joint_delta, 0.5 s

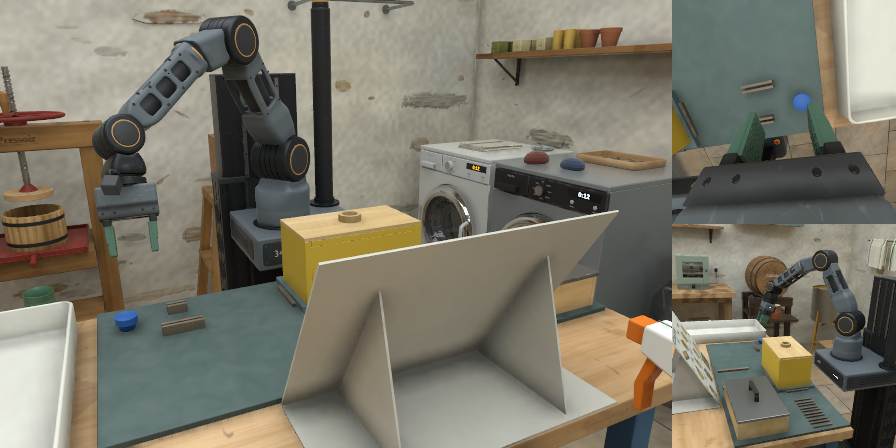R joints 55 24 102 23 45 -69, 384 -374 161, 34 0 -94, -3 -100 -1, 54. Torso joints 492. Base. Camera 1263 -392 441, -87 39 -29, 41 91 -1

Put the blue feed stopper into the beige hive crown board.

R520624465544428407500 B500500500
